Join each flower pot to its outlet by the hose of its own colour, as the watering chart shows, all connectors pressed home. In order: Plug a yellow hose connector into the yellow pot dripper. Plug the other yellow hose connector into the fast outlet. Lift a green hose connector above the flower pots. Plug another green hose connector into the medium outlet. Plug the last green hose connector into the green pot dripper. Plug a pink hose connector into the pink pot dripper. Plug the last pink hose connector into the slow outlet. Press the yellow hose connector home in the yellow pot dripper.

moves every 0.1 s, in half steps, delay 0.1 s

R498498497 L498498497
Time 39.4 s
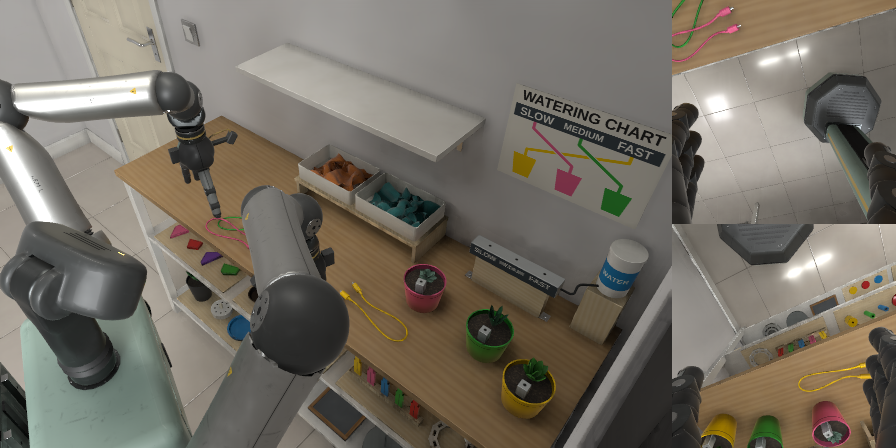C542 R480697408500600500454500589126t500425645i523574647m500574647r477574647e486607331 L419684482500600500546500411126t500576645i523426647m500426647r477426647e353607444

B502504504
B506513513
R498500501 B511525525
L498504508 B516537536
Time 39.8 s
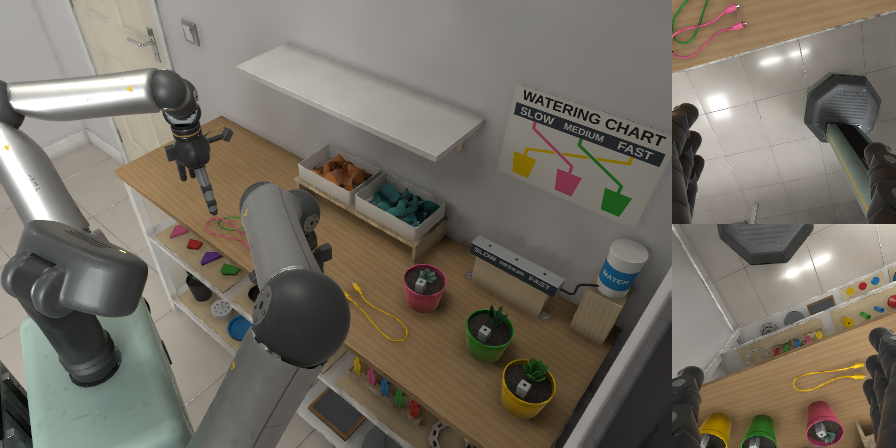C542 R477697415500600501450499587126t500425645i523574647m500574647r477574647e486607341 L414683487500600500550500413126t500576645i523426647m500426647r477426647e348607448

B519546545
B522553552
B523555555
B522555554
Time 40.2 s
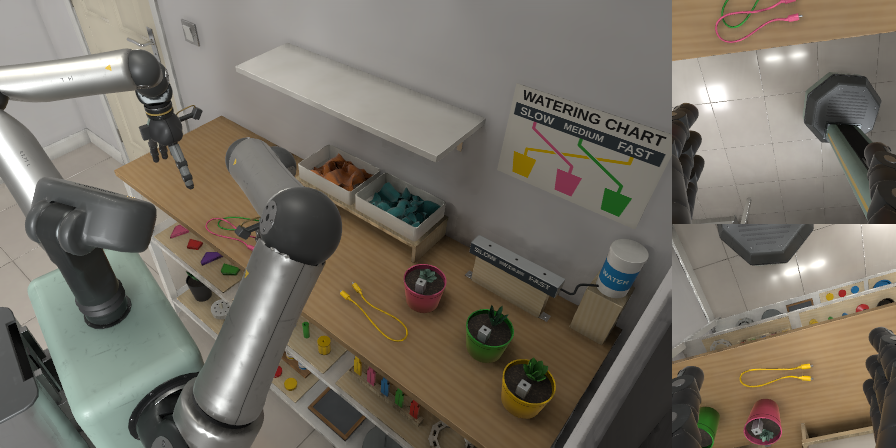C542 R462698452500600500438500578126t500425645i523574647m500574647r477574647e482607377 L389685513500600499562499422126t500576645i523426647m500426647r477426647e331607463

B520551551
B518545545
B515536536
B511524524
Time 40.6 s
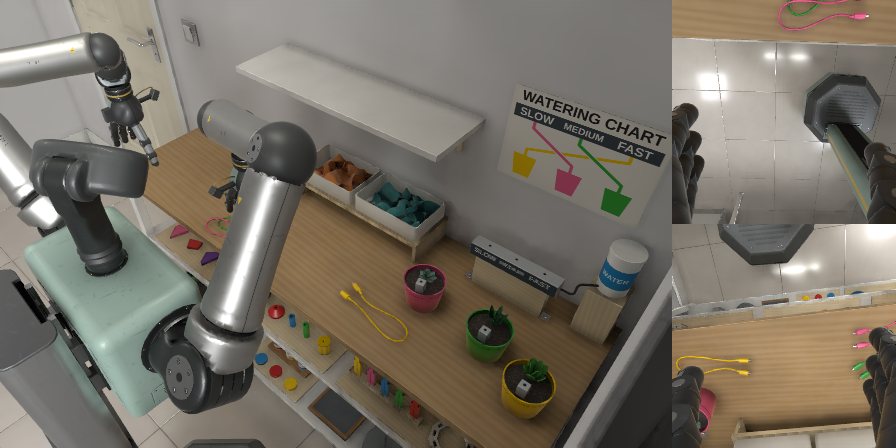C542 R444697480500600500428501569126t500425645i523574647m500574647r477574647e475607409 L363684531501600499572499431126t500576645i523426647m500426647r477426647e312607473

B505511511
hold
hold
hold
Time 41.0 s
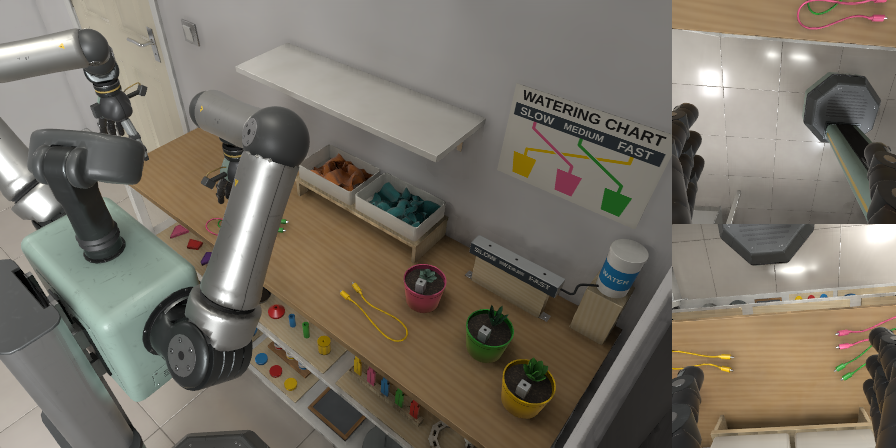C542 R442697483500600500427500568126t500425645i523574647m500574647r477574647e474607413 L360684532500600500573500432126t500576645i523426647m500426647r477426647e310607474

hold
hold
hold
hold
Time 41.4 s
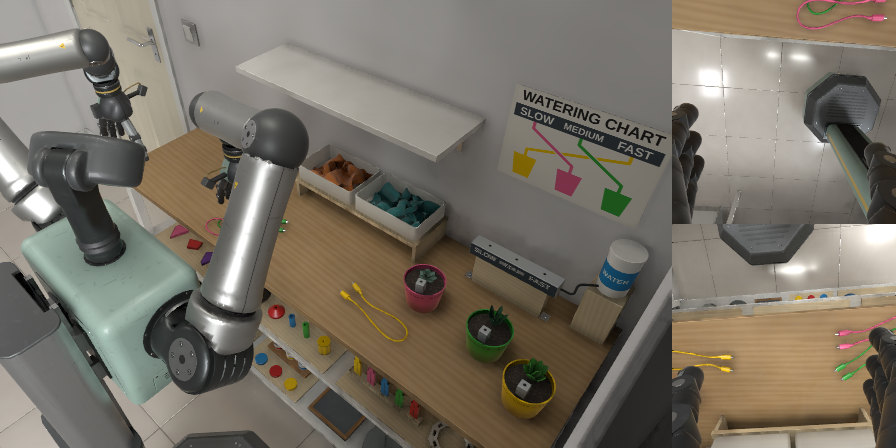C542 R441698484500600500426501568126t500425645i523574647m500574647r477574647e473607414 L359685534500600499574499432126t500576645i523426647m500426647r477426647e310607475

hold
hold
hold
E488497
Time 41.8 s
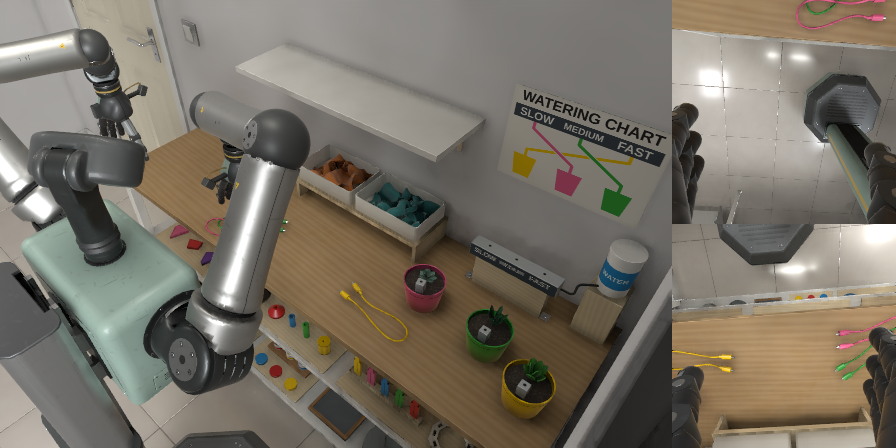C542 R442697483500600500427500568126t500425645i523574647m500574647r477574647e473607413 L360684533500600500573500432126t500576645i523426647m500426647r477426647e310607474

E463491
E429484
E397476
E373471
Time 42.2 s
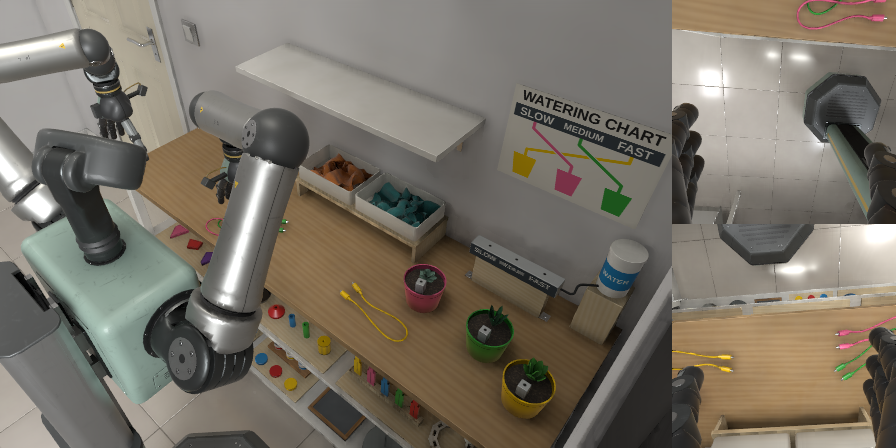C542 R441698484500600500427500568126t500425645i523574647m500574647r477574647e473607413 L360684533500600500573500432126t500576645i523426647m500426647r477426647e310607474

E361468
E362468
E377471
E403477
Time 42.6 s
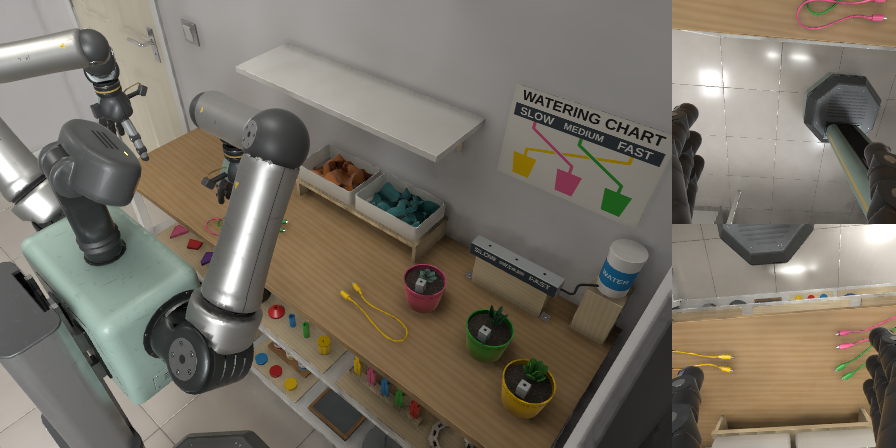C542 R441698484500600500427500568126t500425645i523574647m500574647r477574647e473607413 L360684533500600500573500432126t500576645i523426647m500426647r477426647e310607474

E439486
hold
hold
hold
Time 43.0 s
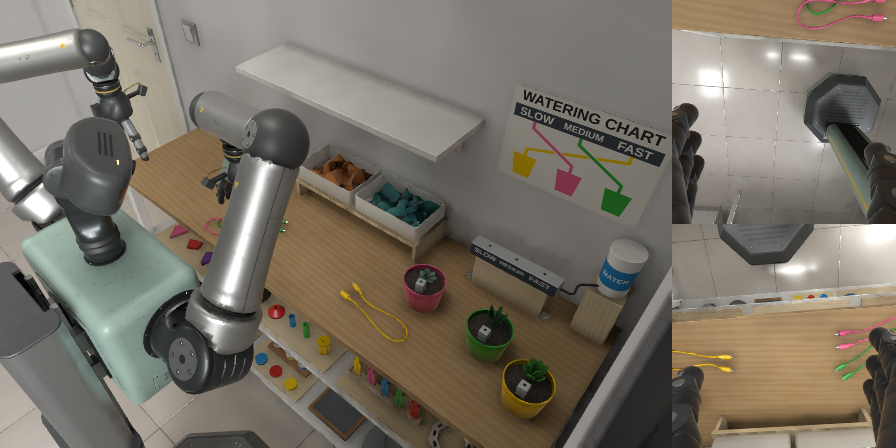C542 R441697484500600500427500568126t500425645i523574647m500574647r477574647e473607413 L360684533500600500573500432126t500576645i523426647m500426647r477426647e310607474

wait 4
Ri500504499r500504499
Ri500512494r500512494
Ri500518490r500518490
Ri500519489r500519489
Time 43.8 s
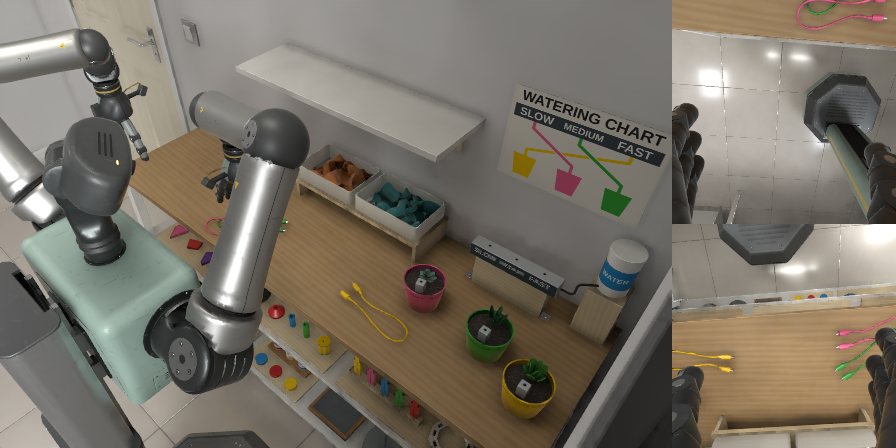C542 R441697484500600500427500568126t500425645i523583642m500574647r477583642e473607413 L360684533500600500573500432126t500576645i523426647m500426647r477426647e310607474

Ri500514491r500514491
Ri500512492r500512492
Ri500508493r500508493
hold
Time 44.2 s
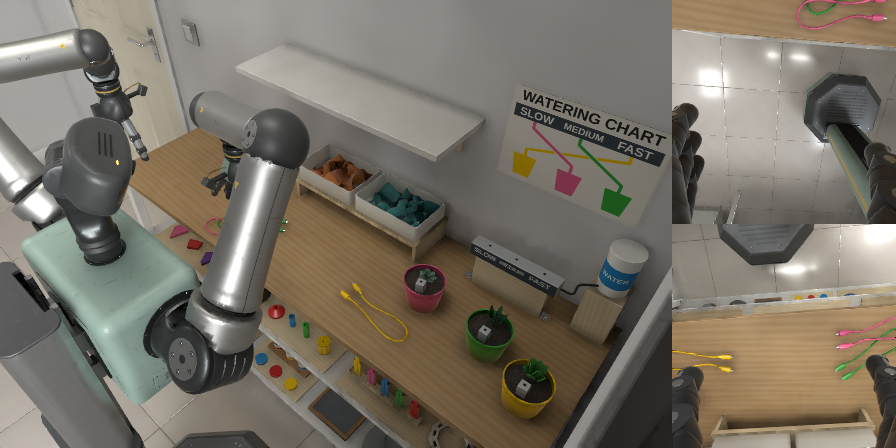C542 R441697484500600500427500568126t500424645i523599632m500574647r477599632e473607413 L360684533500600500573500432126t500576645i523426647m500426647r477426647e310607474

Rt500501500m500499500
R506502496500496500500t500505500m500496500
R514504497502492501500t500505502i500499501m500492503r500499501
R527510495504486500500t500500499i500501500m500500499r500501500
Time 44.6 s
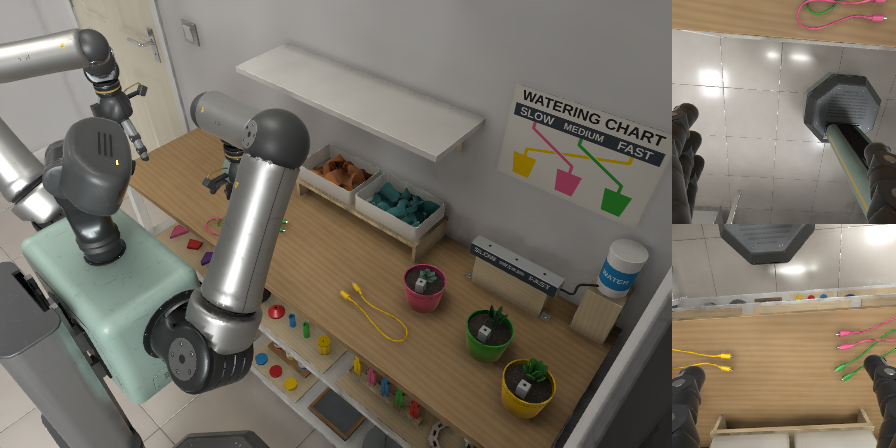C542 R443698484500600500425500566124t500428645i523602629m500570647r477602629e474607413 L360684533500600500573500432126t500576645i523426647m500426647r477426647e310607474

R541516494504480500500t500502499m500499499
R550520493504476500500t500505499m500497498
R555524490504472500500t500509500m500492500
R557526491507470498500t500510500m500490500
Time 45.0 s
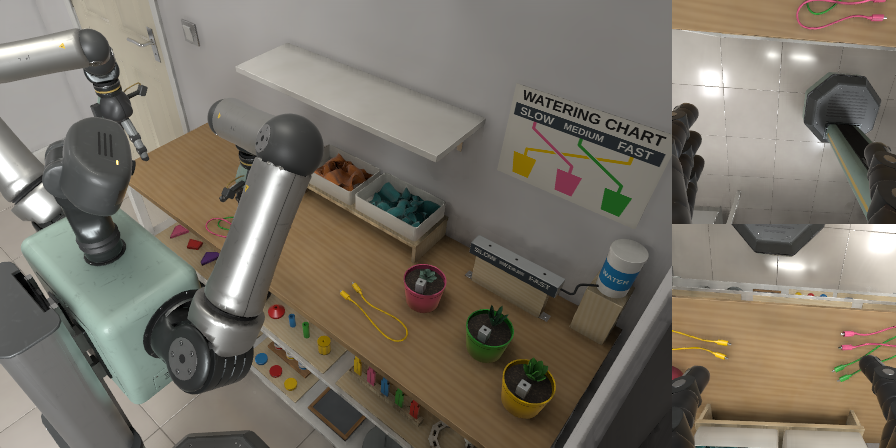C542 R453703483500600503414498551116t500432645i523603629m500566647r477603629e480608410 L360684533500600500573500432126t500576645i523426647m500426647r477426647e310607474

R557526489507470498500t500510500m500489500
R557526489507470498500t500508500m500489500e527504478
R557526491506468500500t500506500m500491500
R558524494506468500500t500506500m500495500
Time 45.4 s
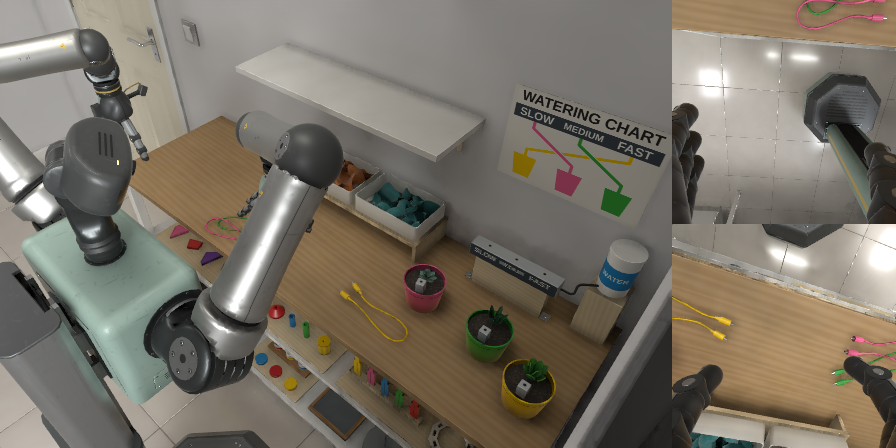C542 R465709481499600508404497529093t500442645i523603629m500553647r477603629e487610404 L360684533500600500573500432126t500576645i523426647m500426647r477426647e310607474

R558524494507470498500t500506500m500495500
R560526494507470498500t500507499m500493500
R560524494507470498500t500508499m500494500
R560524494507470498500t500509500m500493500e543530486
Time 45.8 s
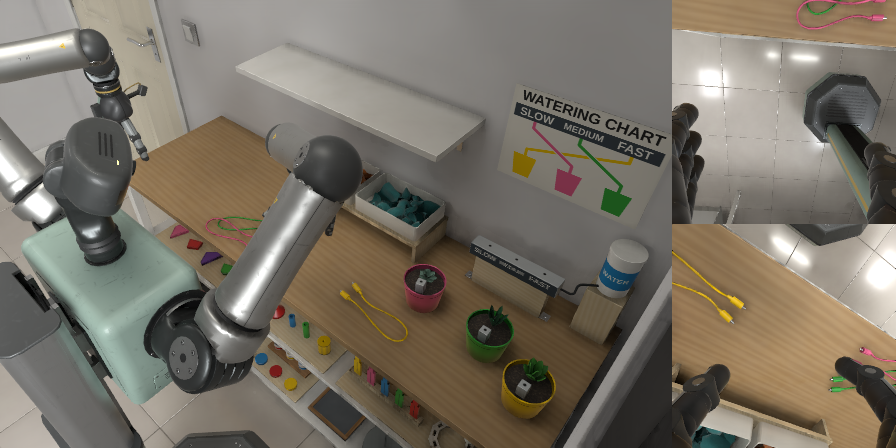C542 R478714481497599513400497506080t500449645i523603629m500546647r477603629e494612400 L360684533500600500573500432126t500576645i523426647m500426647r477426647e310607474

R558526494505470498500t500508500m500492500e552538487
R560526494505470498500t500508500m500490500e552540487
R558524494506470500500t500507500m500488500e550544484
R556524493506470500500t500507500m500488500e552550481
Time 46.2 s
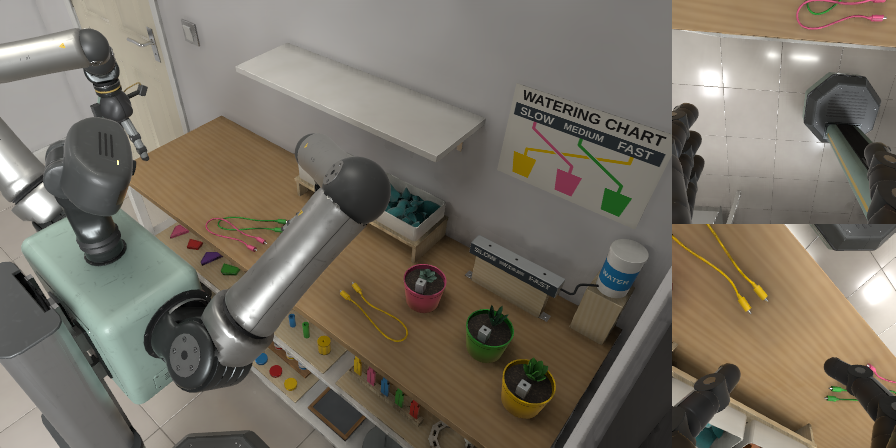C542 R491720480495599516401497483062t500457645i523603629m500537647r477603629e505621397 L360684533500600500573500432126t500576645i523426647m500426647r477426647e310607474

R557524491507470498500t500508500m500495500e543544482
R552520491507472498500t500510500m500495500e533536485
R545518493505476498500t500512500m500495500e528534487
R532512495503484499500t500512500
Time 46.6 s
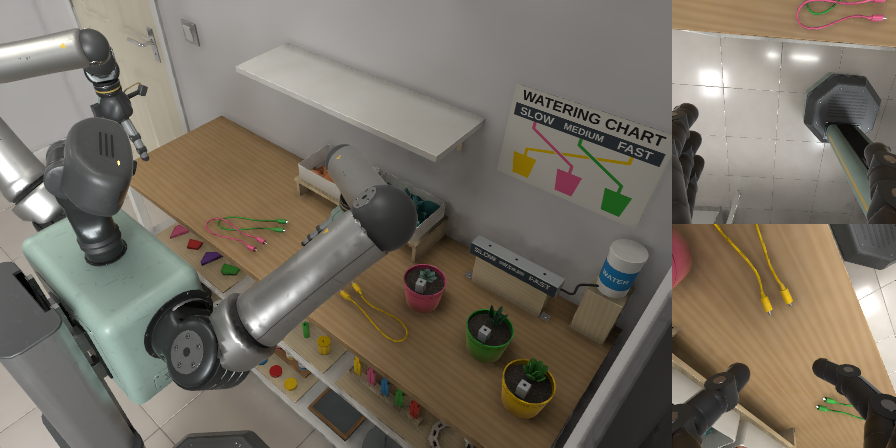C542 R502725478492598519407499463045t500466645i523603629m500529647r477603629e513630392 L360684533500600500573500432126t500576645i523426647m500426647r477426647e310607474

R521508495503490499500t500505500m500495500
R510502497503494499500t500505500m500496500
Rt500507498i500498502m500489497r500498502
Rt500501500i500499500m500499500r500499500
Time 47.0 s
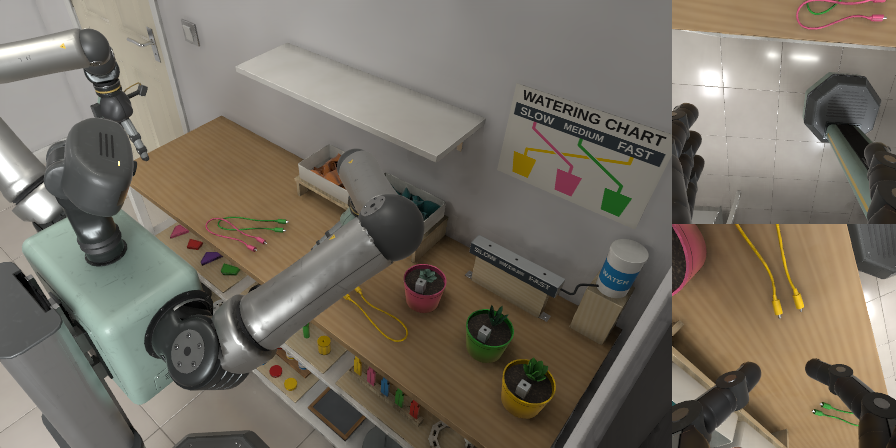C542 R505726478491598520409500458031t500474645i523603629m500523646r477603629e514631391 L360684533500600500573500432126t500576645i523426647m500426647r477426647e310607474

Rt500501500
Rm500503501
Ri500504497r500504497
Rt500501500i500504496r500504496
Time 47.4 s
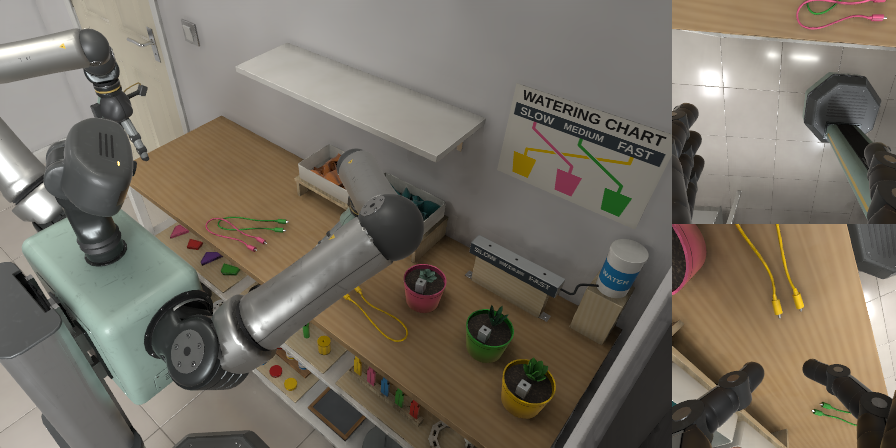C542 R505726478491598520409500458030t500475645i523599633m500523646r477599633e514631391 L360684533500600500573500432126t500576645i523426647m500426647r477426647e310607474

R500498496
Ri500501499r500501499
hold
R499498497
hold
R499502497
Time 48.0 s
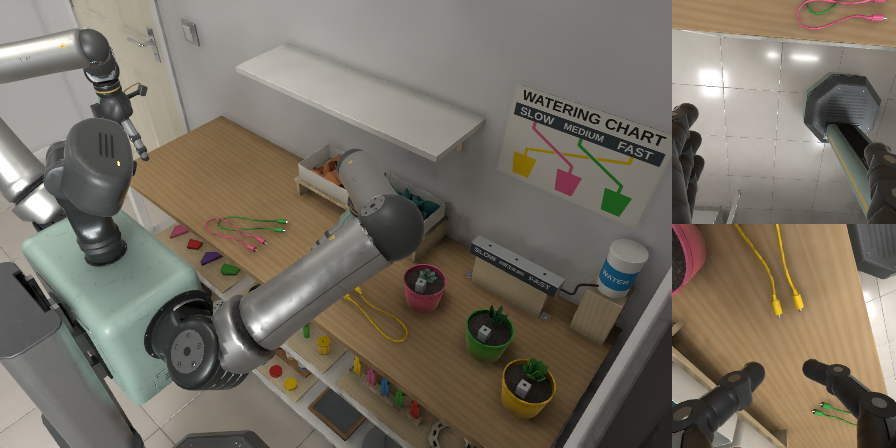C542 R505726478491598520409500458029t500475645i523603629m500523646r477603629e514631391 L360684533500600500573500432126t500576645i523426647m500426647r477426647e310607474

R500510500498498499500
R501522503t500501500m500499500
R502536507498496499500t500504499i500498502m500494499r500498502
R501550509496494499500t500501500i500500499m500499500r500500499e510534531
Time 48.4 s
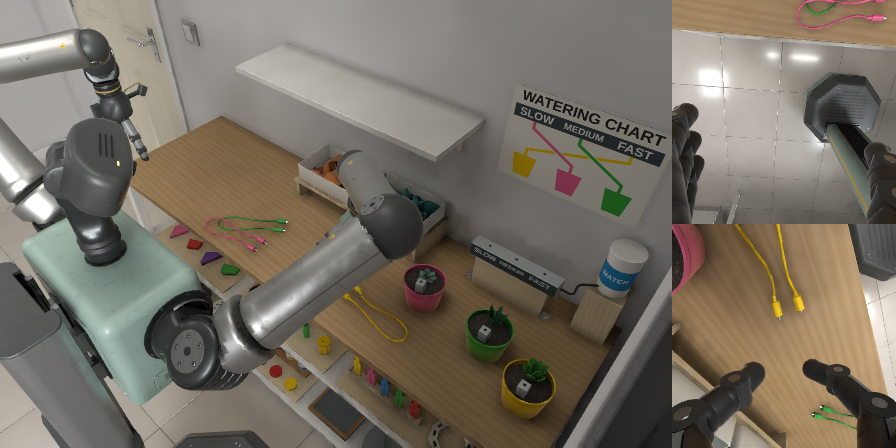C542 R505730479491598518410500457029t500476645i523602629m500522646r477602629e514633394 L360684533500600500573500432126t500576645i523426647m500426647r477426647e310607474

R501562509497492497500t500505499i500499501m500494499r500499501
R500568511497492497500t500500501i500501499m500501500r500501499
R498568510496494499500e508552537
R498564510496494499500t500500501m500502501
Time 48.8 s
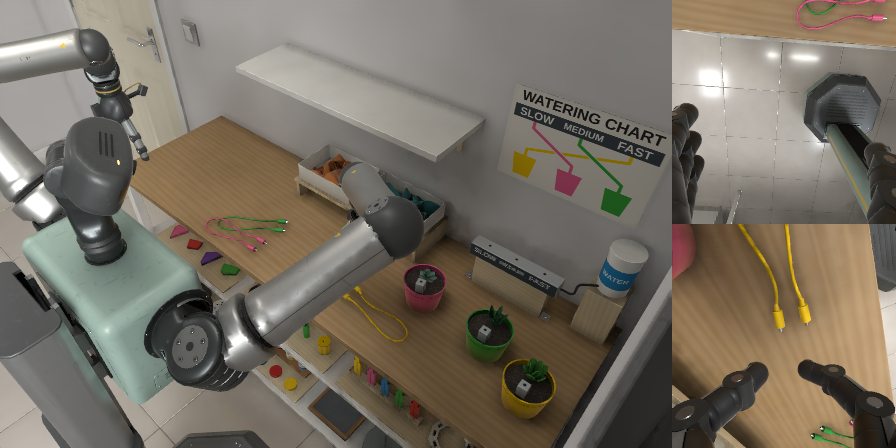C542 R505742481492599515412500453022t500479644i523602630m500518646r477602630e516640400 L360684533500600500573500432126t500576645i523426647m500426647r477426647e310607475

R500558506497494497500
R500544504499494497500t500501500
R499528502
R499518502500498500500
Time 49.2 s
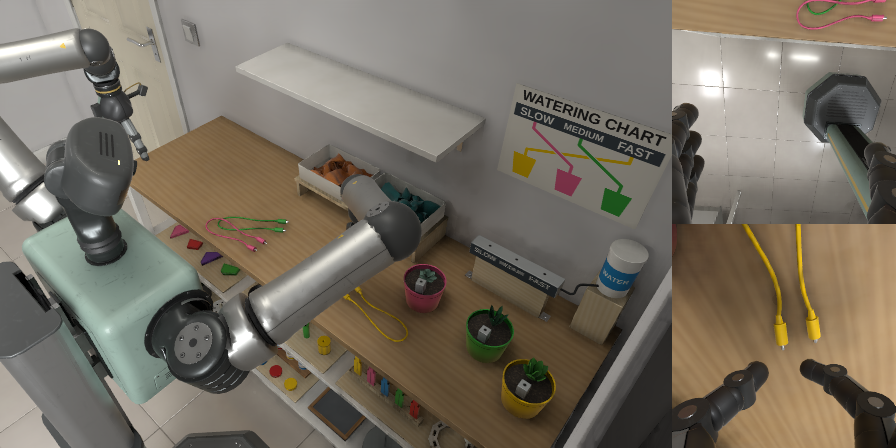C542 R505755483492599512414499448024t500478645i523602629m500521647r477602629e516649407 L360684533500600500573500432126t500576645i523426647m500426647r477426647e310607474

hold
hold
hold
R500504496
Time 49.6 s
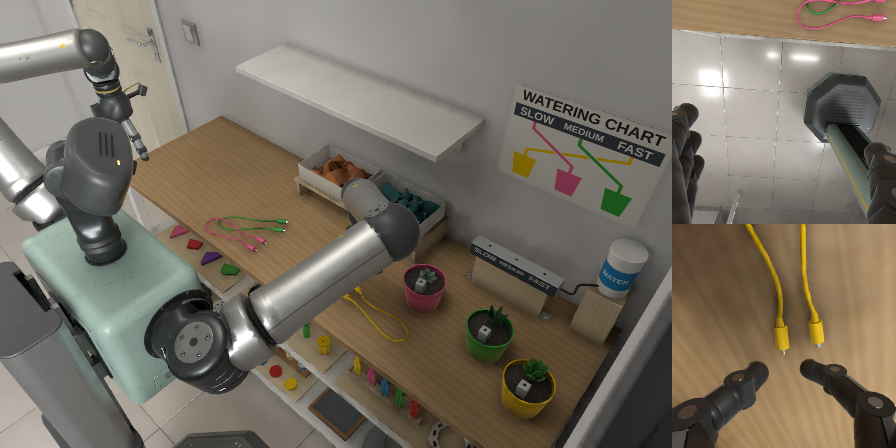C542 R505757484492599512415499448024t500478645i523602629m500520647r477602629e516650408 L360684533500600500573500432126t500576645i523426647m500426647r477426647e310607474

R501512496504500501500
R501522496506498502500
R501528496507498505500e517534487
R501534496509498505500e524548481
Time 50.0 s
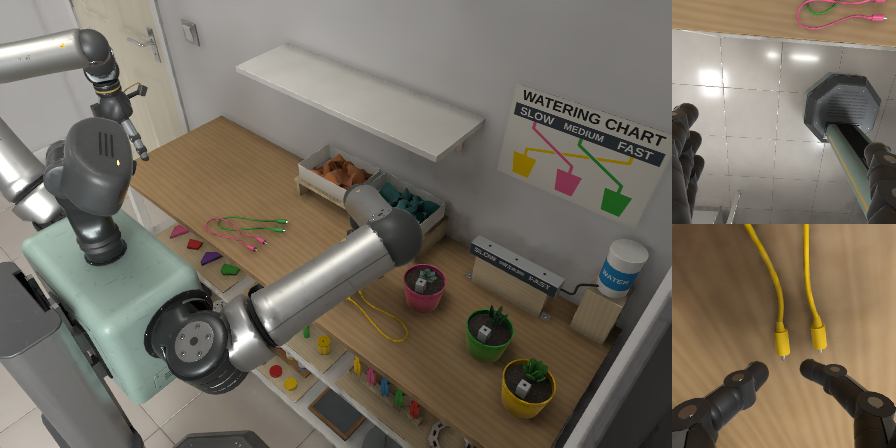C542 R505761484490598515415500447024t500478645i523602629m500520647r477602629e519654406 L360684533500600500573500432126t500576645i523426647m500426647r477426647e310607474

R504538495511498506500
R501538496511498506500
R501532496509498503500
R501522496506500502500
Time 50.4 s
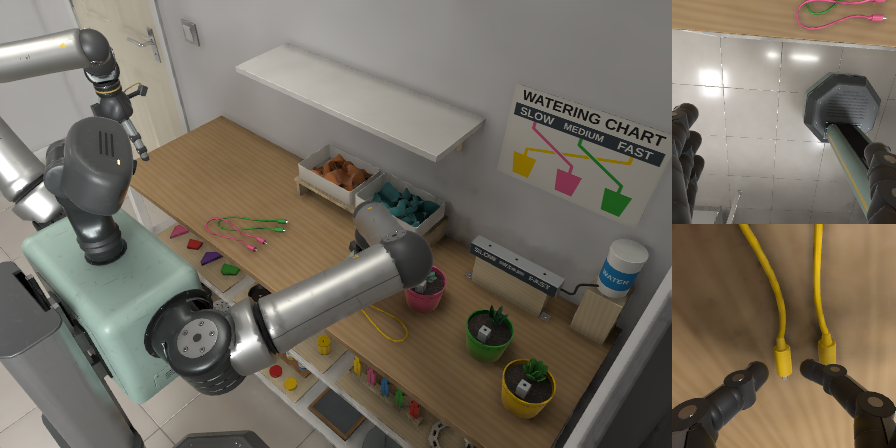C542 R506770483486597522416500446024t500478645i523602629m500520647r477602629e522662402 L360684533500600500573500432126t500576645i523426647m500426647r477426647e309607475

R501514498504500501500
hold
hold
hold
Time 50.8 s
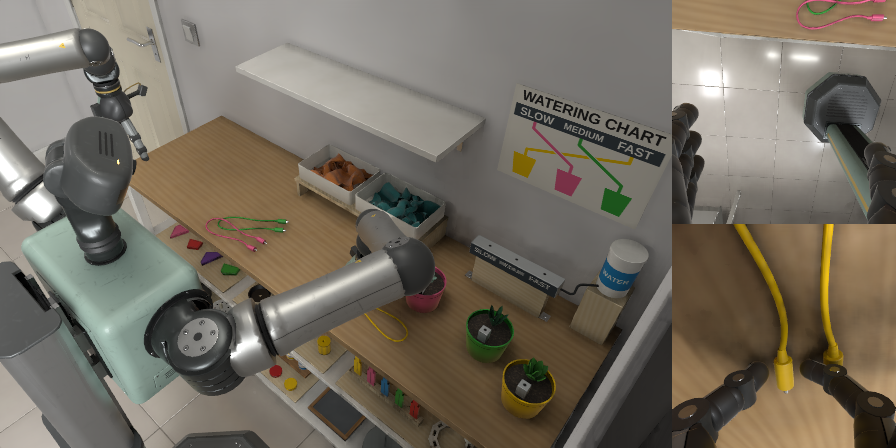C542 R506772484486596523416501446024t500479645i523602629m500520647r477602629e523664402 L360684533500600500573500432126t500576645i523426647m500426647r477426647e310607475

Rt500504500m500496500
Rt500506500m500495500
Rm500494500
Rt500506500m500494500
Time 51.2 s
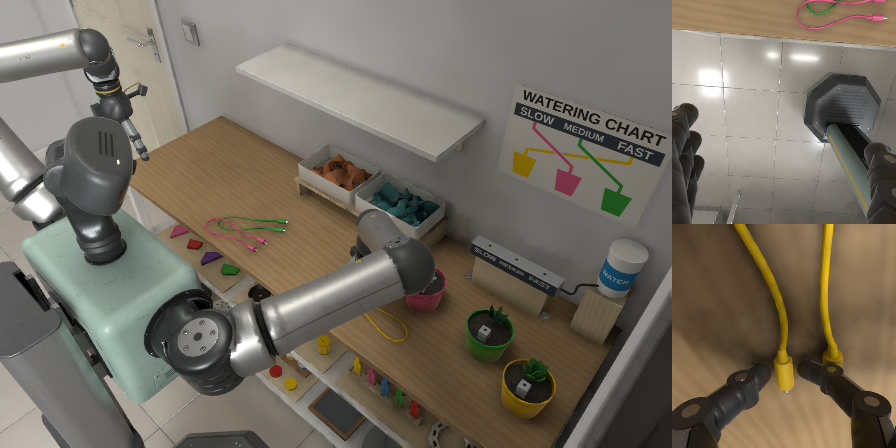C542 R506772484486596523416501446016t500483645i523602629m500516647r477602629e523663402 L360684533500600500573500432126t500576645i523426647m500426647r477426647e310607475

Rt500506500m500494500
Rt500506500m500494500
Rt500510495i500498502m500485493r500498502
Rt500519490i500494505m500470483r500494505
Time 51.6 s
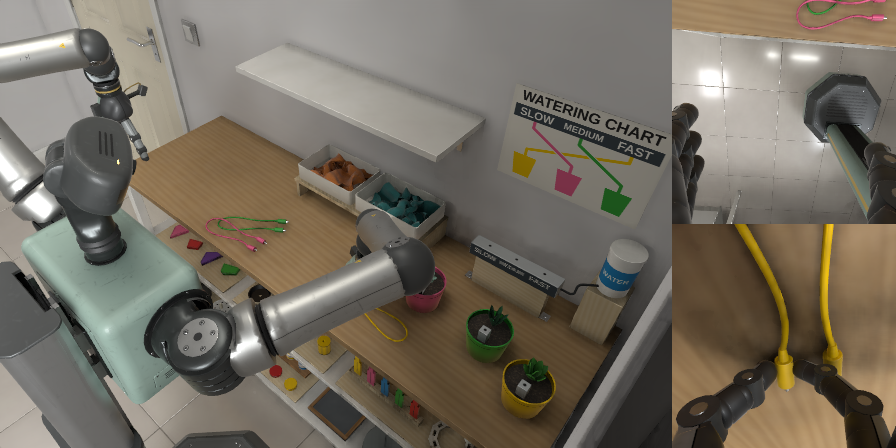C542 R506771484486596523416501446010t500486646i523602629m500514648r477602629e523663402 L360684533500600500573500432126t500576645i523426647m500426647r477426647e310607475

Rt500527484m500460472
Rt500526485i500494505m500462474r500494505
Rt500527485i500494505m500461474r500494505
R499496497i500494505r500494505
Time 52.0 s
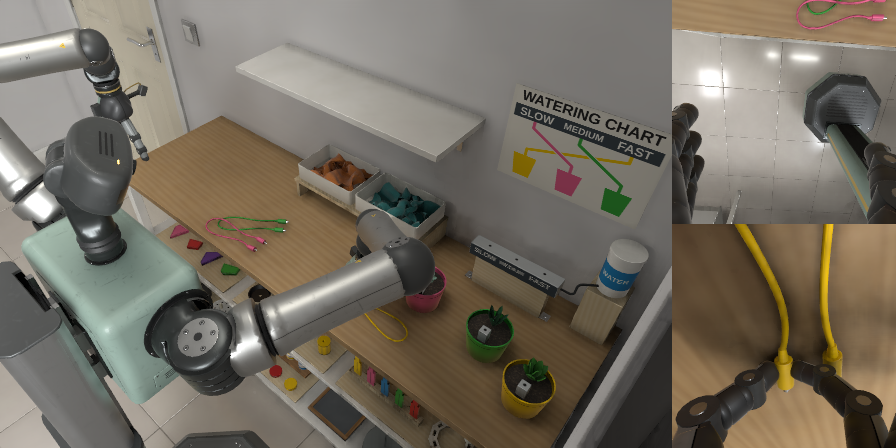C542 R506772484486596523416501446007t500487644i523597634m500512646r477597634e523663402 L360684533500600500573500432126t500576645i523426647m500426647r477426647e310607475

R500490496i500493505r500493505
R500482496
R501474498
R501466498i500497502r500497502
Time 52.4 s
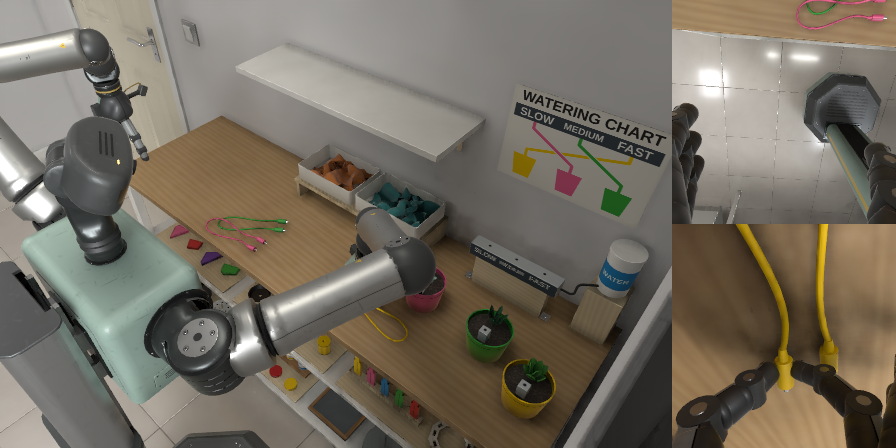C542 R506768483486596523416501446007t500487644i523589640m500512646r477589640e523662401 L360684533500600500573500432126t500576645i523426647m500426647r477426647e310607475

R501458498
R500456500
R500458500
R501460498
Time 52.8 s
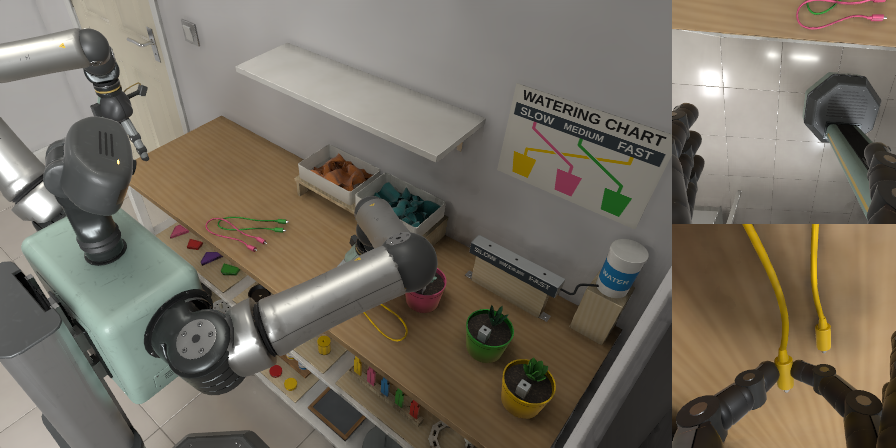C542 R506759484486596523416501446007t500487644i523587641m500512646r477587641e523657399 L360684533500600500573500432126t500576645i523426647m500426647r477426647e310607475

R500464496
R500470496
R499480497
R501488498e496490500
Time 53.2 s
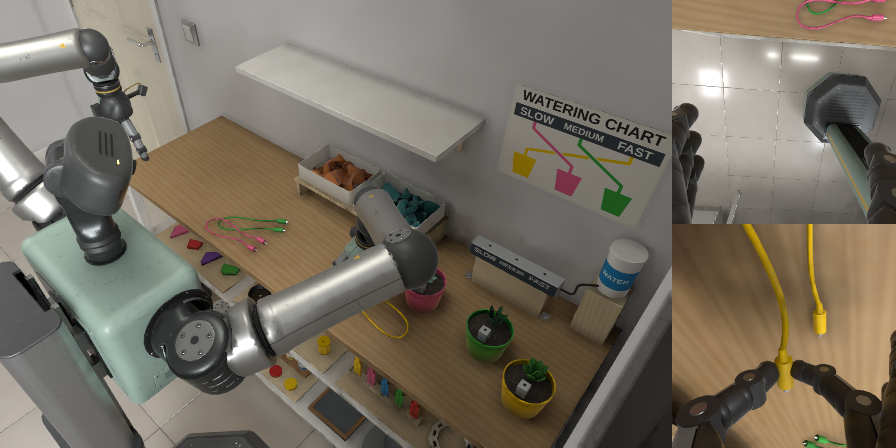C542 R506753483486596523416501446007t500487644i523587641m500512646r477587641e523654397 L360684533500600500573500432126t500576645i523426647m500426647r477426647e310607475

hold
hold
hold
hold
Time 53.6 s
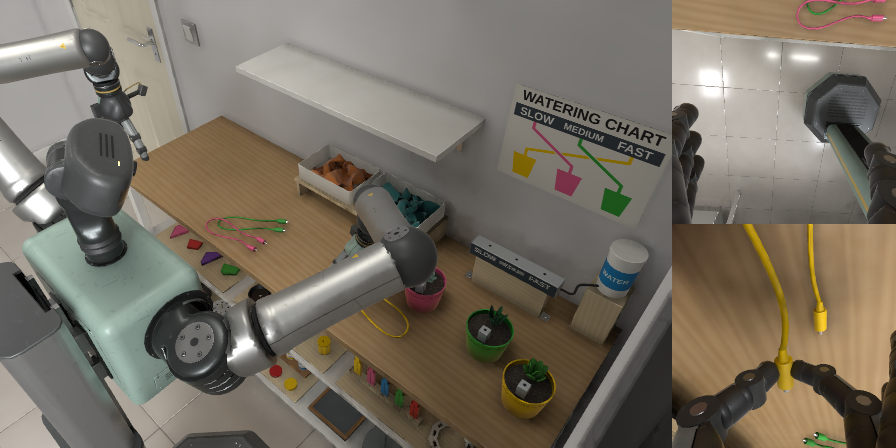C542 R506753483486596523416501446007t500487644i523587641m500512646r477587641e522653397 L360684533500600500573500432126t500576645i523426647m500426647r477426647e310607474

hold
L499500497
L499502497
Re500504500 L499508497e502506505
Re498508499 L500512496e503512503
R499496497e499510497 L501516496e503518503
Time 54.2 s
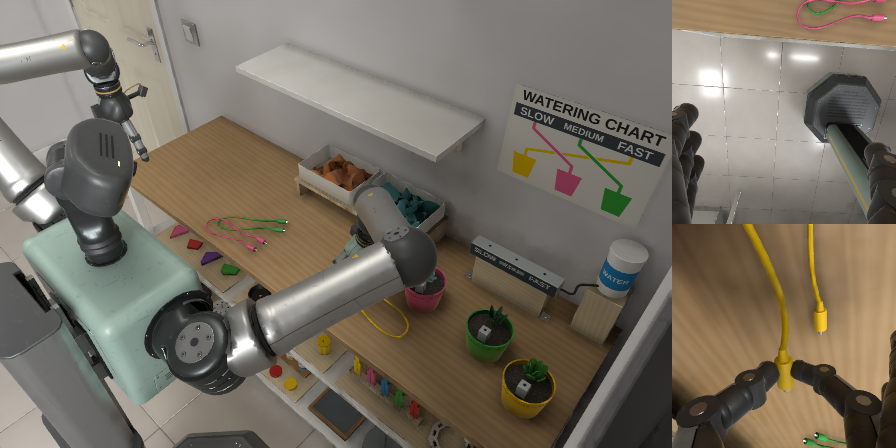C542 R506753483486596523416501446007t500487644i523587641m500512646r477587641e522654397 L360686533500600500573500432126t500576645i523426647m500426647r477426647e310609474

Re497510497 L501518498e505522504
Re497512497 L499522497e505524504
Re497514497 L499526497e503528503
Re495516496 L499530497e503532503
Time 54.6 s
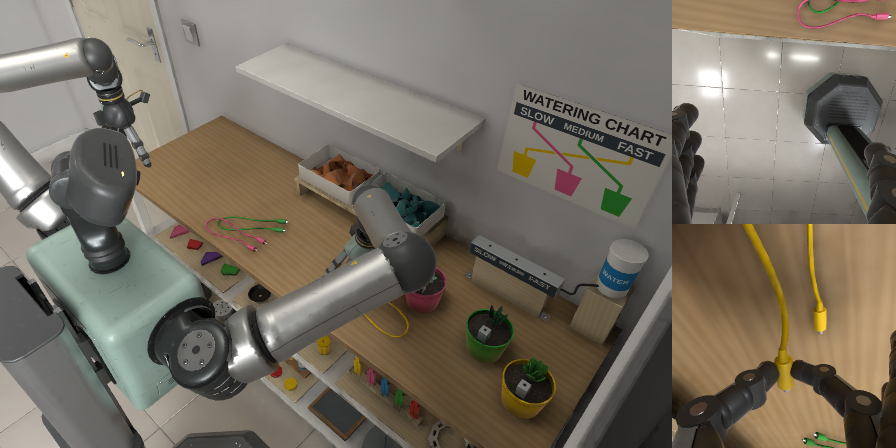C542 R506753483486596523416501446007t500487644i523587641m500512646r477587641e521656396 L360691533500600500573500432126t500576645i523426647m500426647r477426647e310614475

Re495518496 L499532497e503534503
Re495518496 L499534497e503536503
Re493520495 L500538496e503538503
Re493522495 L500540496e503540503
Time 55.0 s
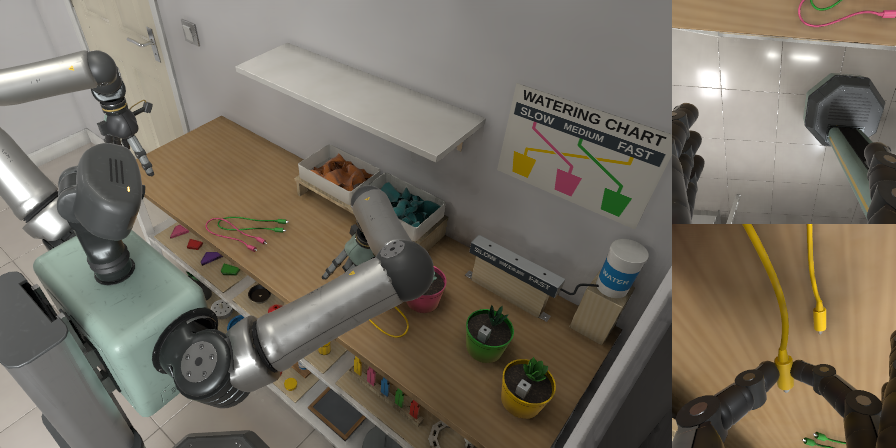C542 R506753483486596523416501446007t500487644i523587641m500512646r477587641e520660394 L360698533500600500573500432126t500576645i523426647m500426647r477426647e310622475

R501496498e493520495 L501540498e503540503
Re493522495 L501542498e502542505
Re492522497 L499544497e502542505
Re492522497 L499544497e500542504
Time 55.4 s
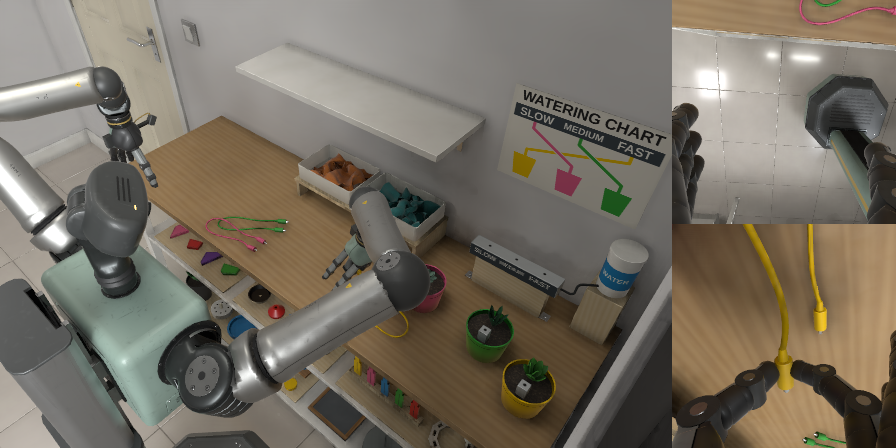C542 R506753483486596523416501446007t500487644i523587641m500512646r477587641e519665393 L360708533500600500573500432126t500576645i523426647m500426647r477426647e309632475

Re492520497 L499542497e500542504
Re492522497 L499540497e500542504
Re490522498 L499540497e502540505
Re490522498 L501538498e503540503
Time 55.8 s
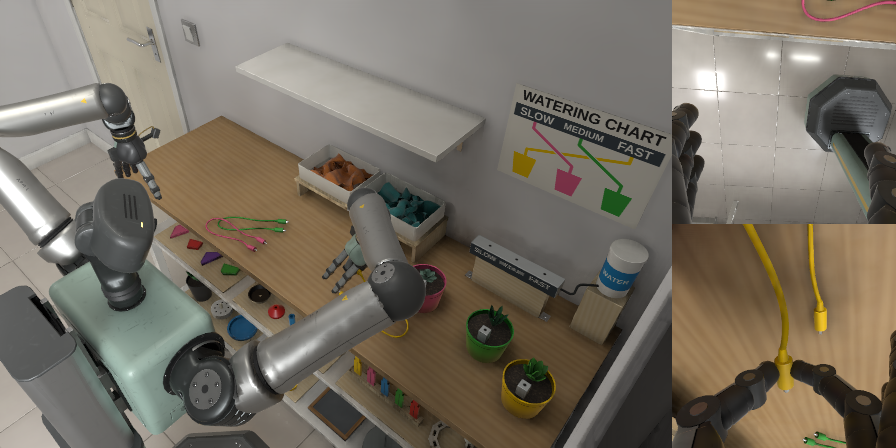C542 R506753483486596523416501446007t500487644i523587641m500512646r477587641e517669391 L360718533500600500573500432126t500576645i523426647m500426647r477426647e309641475

R499500497e490522498 L501538496e504540501
Re490524498 L500536496e504538500
Re489522500 L499532497e506536500
Re489522500 L501528498e506536500
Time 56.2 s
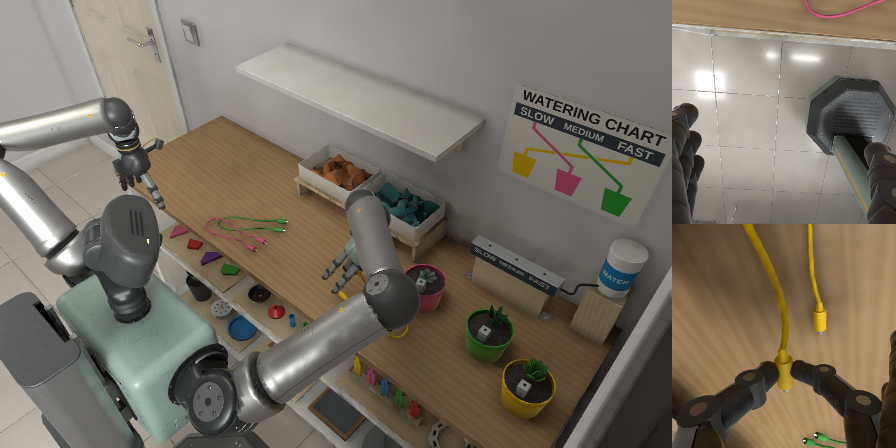C542 R506753483486596523416501446007t500487644i523587641m500512646r477587641e515674391 L360726533500600500573500432126t500576645i523426647m500426647r477426647e309649475

Re489520500 L501526498e506532502
Re491514501 L499522497e504524501
Re495512502 L499518497e503518503
Re495510502 L499516497e500516504
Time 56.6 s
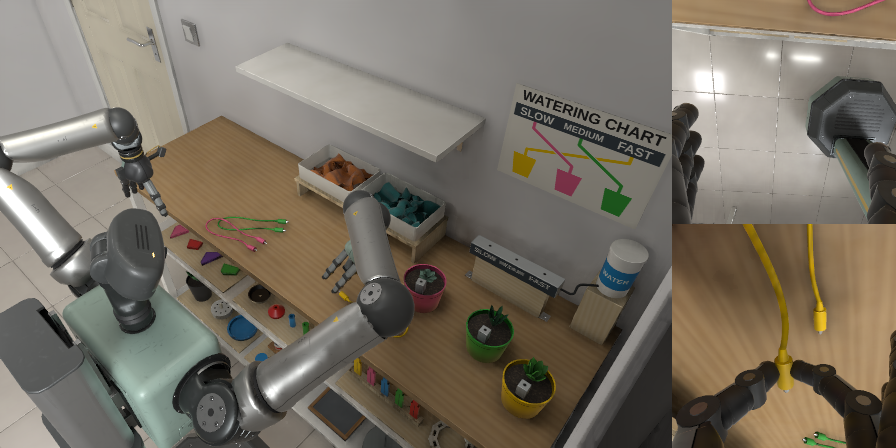C542 R506753483486596523416501446007t500487644i523587641m500512646r477587641e513677390 L360732533500600500573500432126t500576645i523426647m500426647r477426647e310655474

R499500497 L499512497
L500506496
hold
L501500498
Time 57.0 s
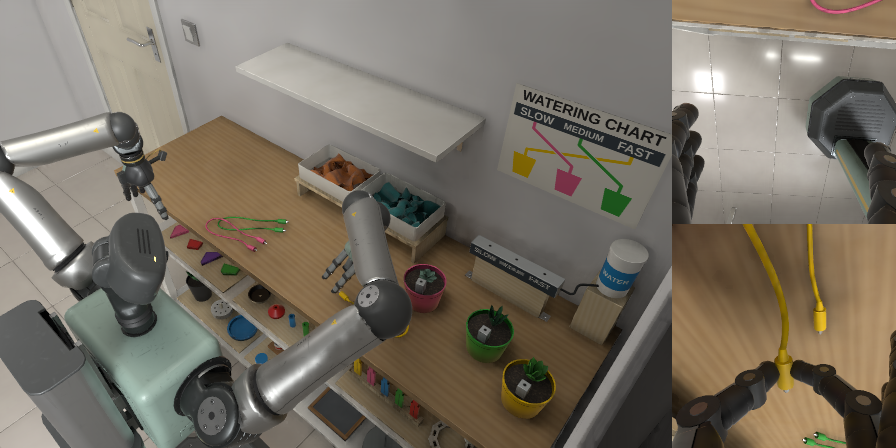C542 R506753483486596523416501446007t500487644i523587641m500512646r477587641e513678390 L360734533500600500573500432126t500576645i523426647m500426647r477426647e309657475

hold
R501500498
hold
hold
B499503491
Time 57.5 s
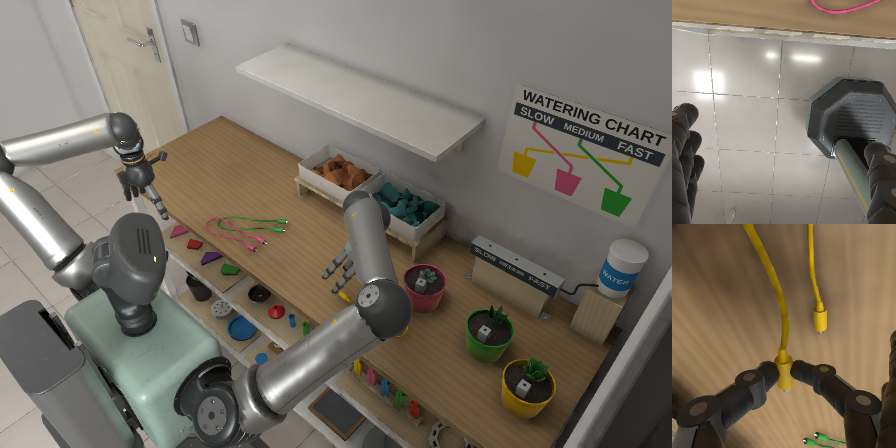C542 R506753483486596523416501446007t500487644i523587641m500512646r477587641e513678390 L360734533500600500573500432126t500576645i523426647m500426647r477426647e309657475

B498507475
B497512457
B496515446
B495517441
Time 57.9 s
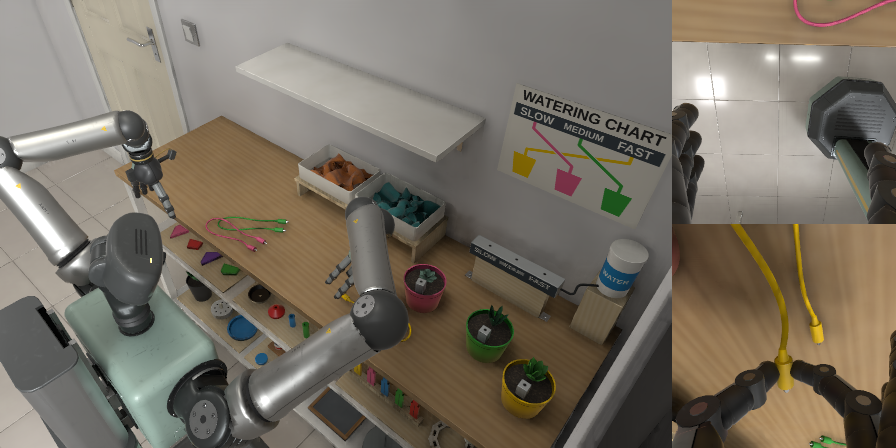C542 R510753474488596524411501454007t500487644i523587641m500512646r477587641e507678378 L369734537500600500567500426126t500576645i523426647m500426647r477426647e315657486

B495517442
B496514451
B498509466
B499504484
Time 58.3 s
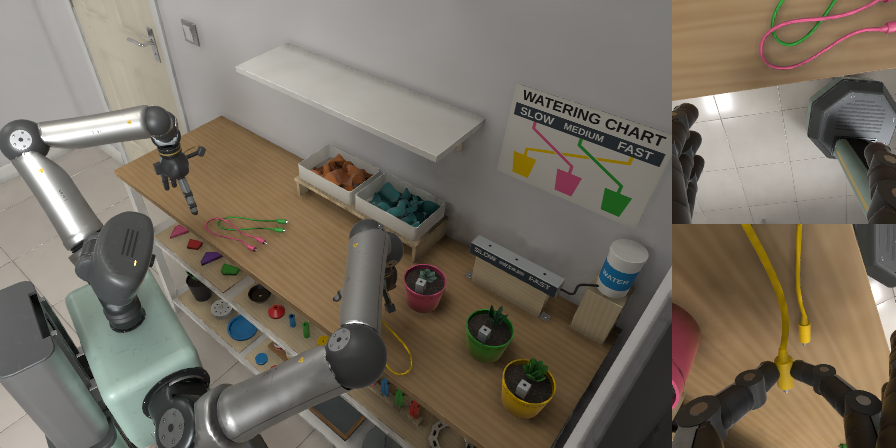C542 R515753457492596526405501468007t500487644i523587641m500512646r477587641e498678364 L386734541500600500554500416126t500576645i523426647m500426647r477426647e323657498

hold
hold
hold
hold
